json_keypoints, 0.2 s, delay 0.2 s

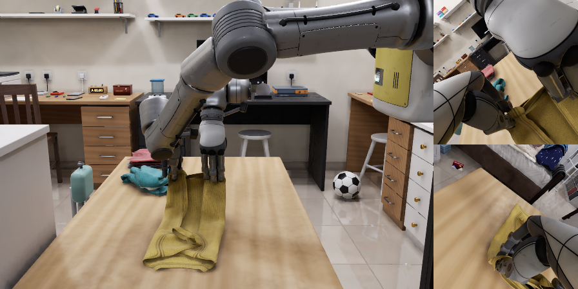R 529 -98 869, -1 -16 -99, 5 99 -16, 0, tips 18 44 133, 25 59 135, 7 61 135, -11 55 131. L 646 -106 869, 0 -17 -99, 5 99 -17, 0, tips 17 -43 136, 26 -56 136, 6 -53 136, -11 -52 132. Base. Camera 514 1005 1222, 2 -97 -24, -100 -2 0
{"right": {"points": [529.6, -78.2, 986.9, 528.2, -107.9, 870.2, 529.2, -88.0, 866.9], "thumb": [17.5, 43.9, 133.2], "index": [25.4, 59.5, 135.0], "middle": [6.6, 61.1, 134.9], "ring": [-11.1, 55.5, 131.4]}, "left": {"points": [646.2, -85.7, 987.3, 646.6, -95.8, 867.3, 645.7, -115.5, 870.7], "thumb": [17.1, -42.6, 135.5], "index": [26.2, -56.2, 136.3], "middle": [6.1, -53.1, 135.9], "ring": [-11.3, -51.8, 131.8]}, "base": [0.0, 0.0, 0.000]}

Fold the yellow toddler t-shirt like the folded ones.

{"right": {"points": [531.2, -43.3, 1012.0, 529.4, -80.0, 897.3, 530.4, -60.1, 892.8], "thumb": [18.5, 54.9, 129.3], "index": [23.8, 51.8, 132.2], "middle": [6.3, 58.1, 133.8], "ring": [-11.1, 55.6, 131.3]}, "left": {"points": [649.9, -48.5, 1011.1, 649.1, -65.8, 892.0, 648.2, -85.3, 896.5], "thumb": [19.7, -62.3, 128.9], "index": [22.7, -43.9, 132.5], "middle": [5.8, -47.1, 132.8], "ring": [-11.3, -52.3, 131.7]}}
